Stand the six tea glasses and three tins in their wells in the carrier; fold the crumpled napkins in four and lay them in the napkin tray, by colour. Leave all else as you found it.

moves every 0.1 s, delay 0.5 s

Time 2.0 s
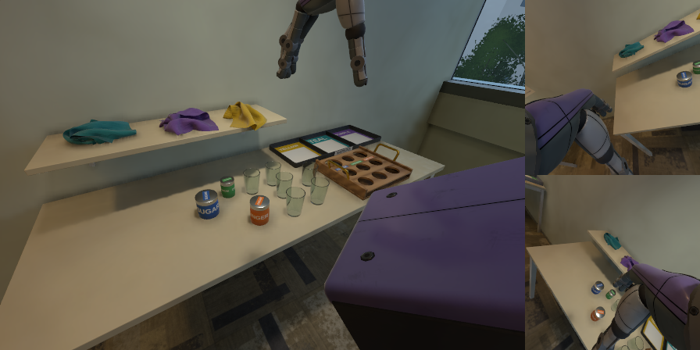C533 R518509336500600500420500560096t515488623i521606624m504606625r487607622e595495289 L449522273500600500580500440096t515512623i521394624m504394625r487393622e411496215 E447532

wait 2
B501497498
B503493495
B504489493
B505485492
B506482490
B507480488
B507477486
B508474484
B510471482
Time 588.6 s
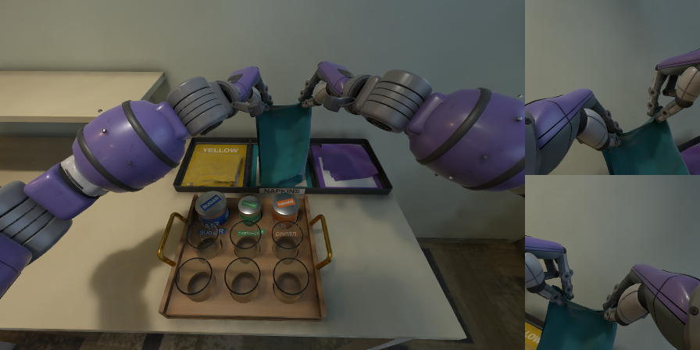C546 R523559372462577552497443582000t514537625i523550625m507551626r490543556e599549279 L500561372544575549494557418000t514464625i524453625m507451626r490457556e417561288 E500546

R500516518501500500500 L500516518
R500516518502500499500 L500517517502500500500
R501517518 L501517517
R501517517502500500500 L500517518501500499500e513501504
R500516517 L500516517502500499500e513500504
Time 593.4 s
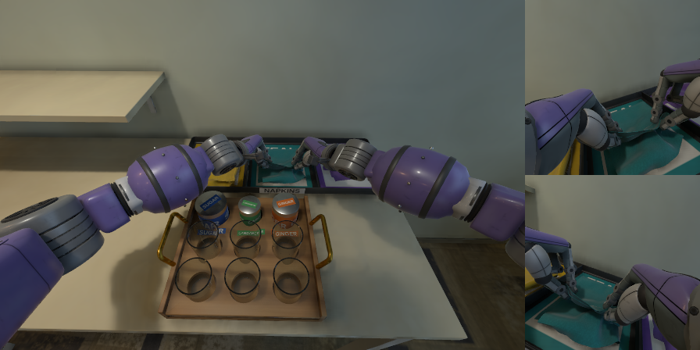C546 R524611371462590523498475597000t514537625i523550625m507551626r490543556e591559281 L501610374544588518495523403000t514464625i524453625m507451626r490457556e425567288 E500546

Rt502514495i499495498m499494496r500500501 L500500500t502485495i499504498m499506496r500500501
Rt501506497i500502500m499501498r500498504 Lt502493497i500496500m499498498r500501504
Rt501496499i500509500m499510499r500497507 Lt501503499i501488502m500488500r500501505
Rt501492500i500513501m499512500r500499506 Lt501506499i500488500m499486499r500503507
Ri500513501m500510501r500499506 Lt501508500i500484501m499488500r500502507
Ri500506499r500500504 Lt501505500m499495500
Ri500501499m500501500 Li500494500m500499500
Li500500499
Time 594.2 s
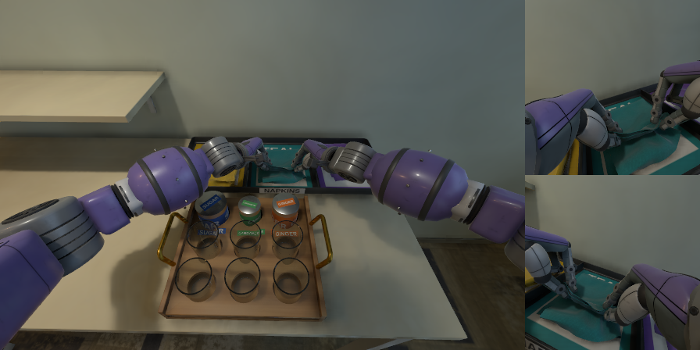C546 R524612371462590522498476597000t514538624i524551626m507552625r490542558e591559281 L501611373544588517495521402000t514463625i523452625m507449625r490458558e425568288 E500546

hold
hold
R502499499 L498500500t500499500
R504498499 L496498500
R508496499 L493496499
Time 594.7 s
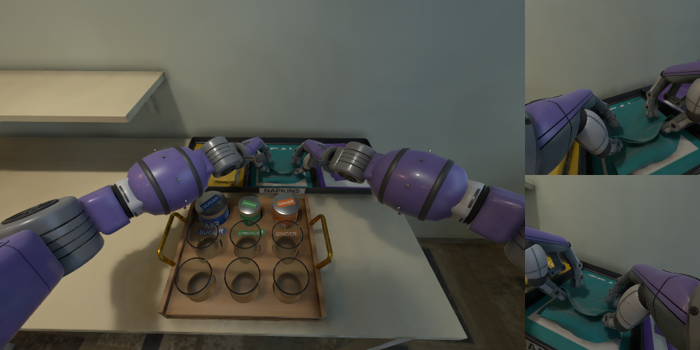C546 R524612371462590522498476597018t515530625i524563625m506563625r490540566e591559281 L501611373544588517495521402019t515470624i523437625m506436625r490460566e425568288 E500546

R510495498 L490495499
R510494497 L489494498
R510492497 L489493498
R510491497 L490491498
R509490497 L492490497
R506489497 L493489497
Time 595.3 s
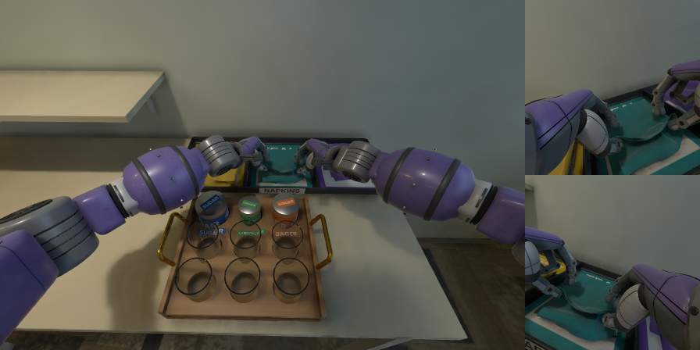C546 R526611371462590522498476597018t515530625i524563625m506563625r490540566e593559280 L499610373544588517495521402018t515469624i523437625m506436625r490460566e423567288 E500546

R506489498 L494489498
R505490498 L495490498
R505491498 L495491498
R504492498 L496492498
R503494499 L497494499e495493501
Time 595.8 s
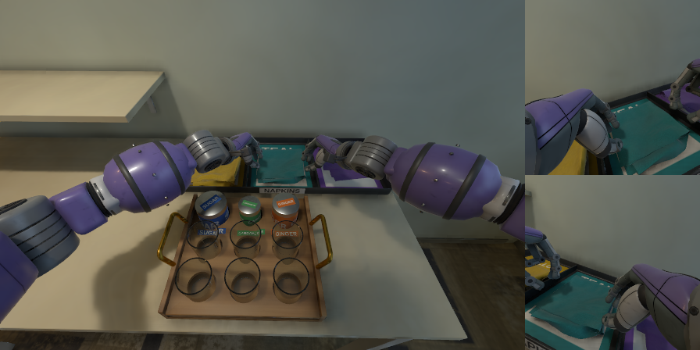C546 R531606369462590522498476597018t515530625i524563625m506563625r490540566e597555278 L493606371544588517495522402018t515469624i523437625m506436625r490460566e417565286 E500546

R502496499 L498495499e497494501
hold
hold
hold
hold
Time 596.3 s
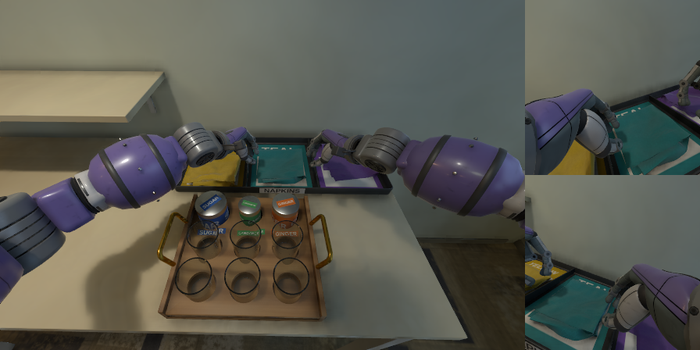C546 R534601368462590522498476597018t515530625i524563625m506563625r490540566e600552276 L491601370544588517495521402018t515469624i523437625m506436625r490460566e414563286 E500546

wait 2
L500501499
hold
L500500500
hold
R501499500i500501500m500501500
R502494500
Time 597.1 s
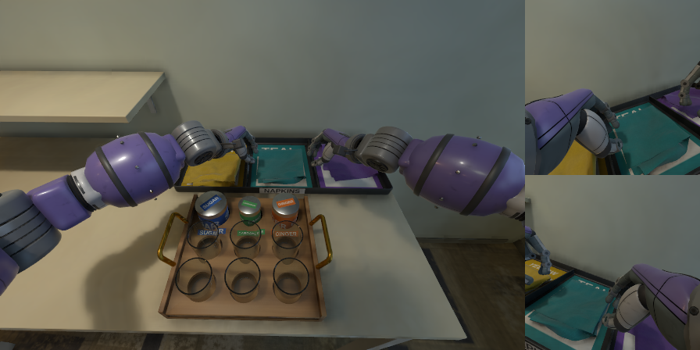C546 R534600368462590522498476597018t515530625i524563625m506563625r490540566e601552276 L490600370544588517495521402018t515469624i523437625m506436625r490460566e413562286 E500546

R504487499t500498500i500502500m500502500
R506481497
R508477496t500498500i500502500m500502500e509484496
R509473496t500498500
R509473496t500498500i500502500m500502500
R509474497i500502500
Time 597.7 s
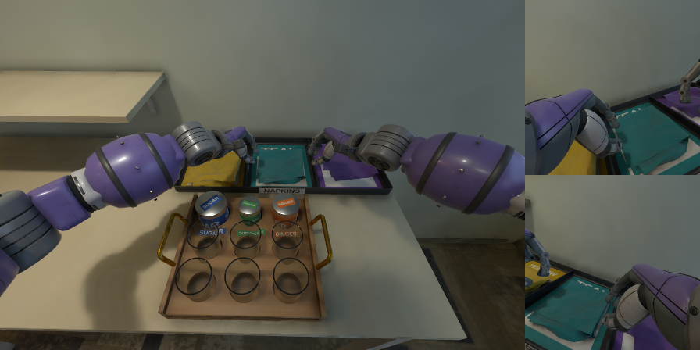C546 R535598368462590522498476597019t515530625i524564625m506564625r490540566e601551276 L490600370544588517495521402018t515469624i523437625m506436625r490460566e413562286 E500546

R509476497t500498500i500502500m500502500
R507479497
R507482498t500498500i500501500m500502500
R505485498i500501500m500501500
R503489498
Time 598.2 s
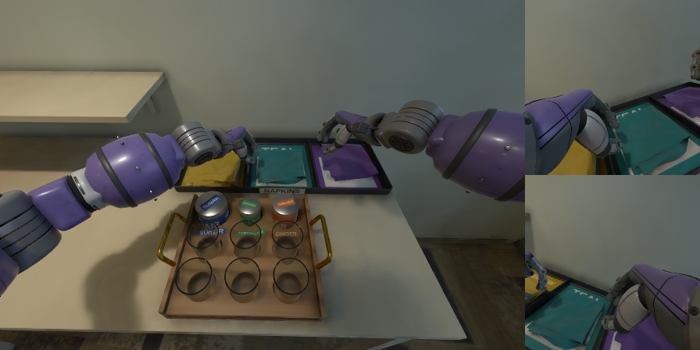C546 R540584365462590522498475597026t515527625i524567625m506567625r490540566e606543273 L490600370544588517495521402018t515469624i523437625m506436625r490460566e413562286 E500546

R502494499
hold
hold
hold
R503506501501500500500
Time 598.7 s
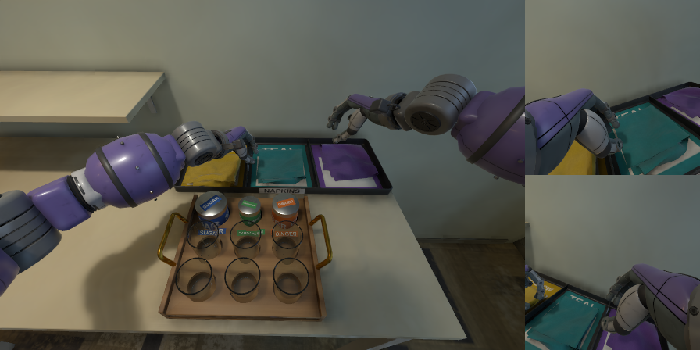C546 R543575364462590522498476597029t515525625i524569625m506569625r490540566e609539271 L490600370544588517495521402018t515469624i523437625m506436625r490460566e413562286 E500546

R505512503503500500500
R508518504504500500500
R510521505505500500500
R511524505506500500500e501509496
R511525505506500500500
R511525505505500500500
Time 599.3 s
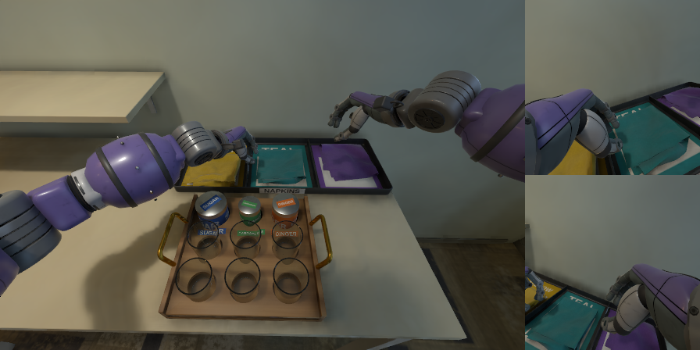C546 R544576364462590523498475597030t515524625i524569625m506569625r490540566e609540270 L490600370544588517495521402018t515469624i523437625m506436625r490460566e413562286 E500546

R512525505505501500500
R511525505506501500500
R510526505506500500500
R508526504505500500500
R507525502503500500500
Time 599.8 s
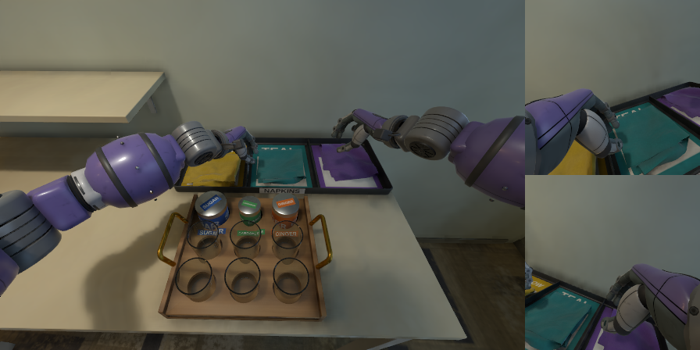C546 R550588367462587531498465594030t515524625i524569625m506569625r490540566e610545267 L490600370544588517495521402018t515469624i523437625m506436625r490460566e413562286 E500546

R504524501
R501520501
R500517500
R500512500
R500506500
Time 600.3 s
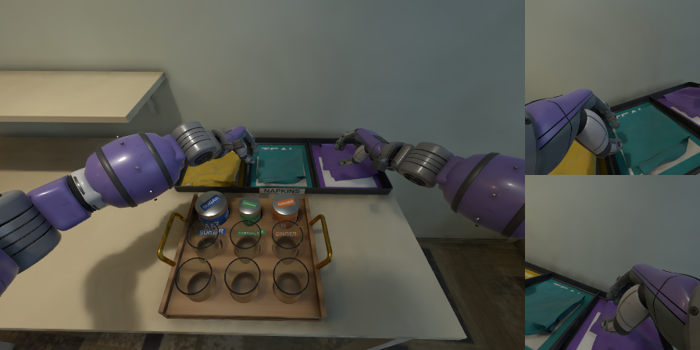C546 R555600370462584539498457590030t515524625i524569625m506569625r490540566e608554265 L490600370544588517495521402018t515469624i523437625m506436625r490460566e413562286 E500546

hold
R500500500
hold
hold
R501502500
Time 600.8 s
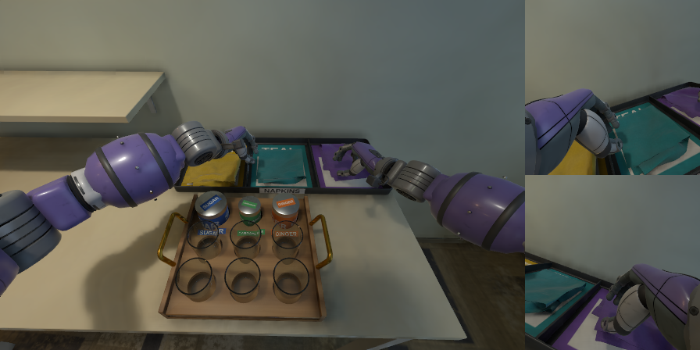C546 R556611370462583540498456590030t515524625i524569625m506569625r490540566e605561265 L490600370544588517495521402018t515469624i523437625m506436625r490460566e413562286 E500546

R501504500
R501505500
R500505500
R500504500
R500504500
R500503499
R500503499
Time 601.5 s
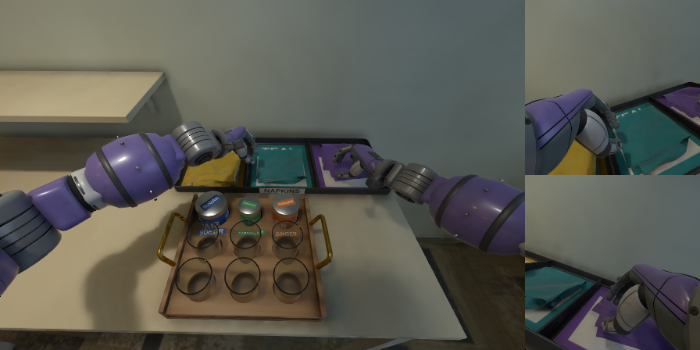C546 R556612370462583540498456590030t515524625i524569625m506569625r490540566e605561265 L490600370544588517495521402018t515469624i523437625m506436625r490460566e413562286 E500546

hold
R500502500
R500502500
R500500500
hold
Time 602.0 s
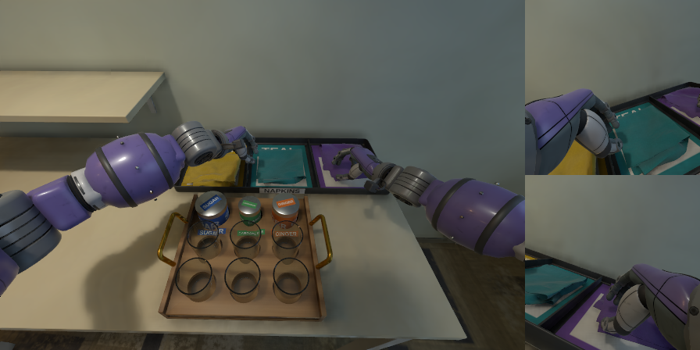C546 R556614370462583540498456590030t515524625i524569625m506569625r490540566e604563264 L490600370544588517495521402018t515469624i523437625m506436625r490460566e413562286 E500546

hold
hold
hold
hold
hold
hold
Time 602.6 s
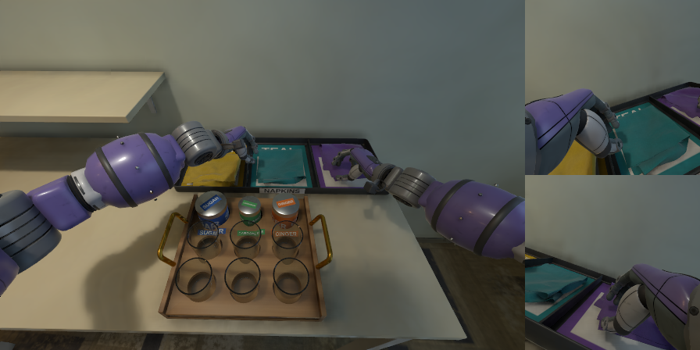C546 R556615370462583540498456590029t515525624i524569625m506569625r490540566e604563264 L490600370544588517495521402018t515469624i523437625m506436625r490460566e413562286 E500546

R500501500
hold
R500502500
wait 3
R500501501t499498500
R498501501
R497501502
R495501502t499498500
R494501502
R493501503
R494501503t500497500
R494501504
R494501504t500497501
R494501504
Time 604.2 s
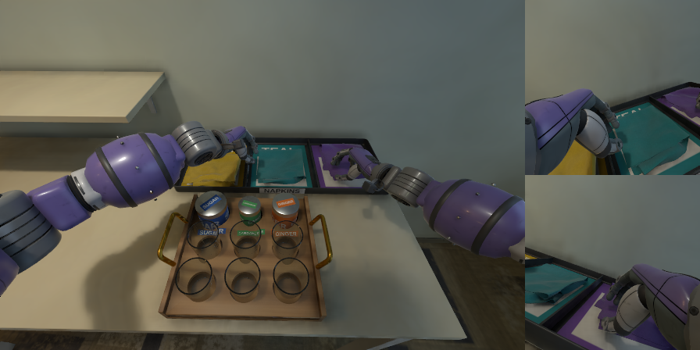C546 R555615371462584540498456590029t515525624i524569625m506569625r490540566e603564265 L490600370544588517495521402018t515469624i523437625m506436625r490460566e413562286 E500546

R495501504
R495501504t501497501
R496501503
hold
hold
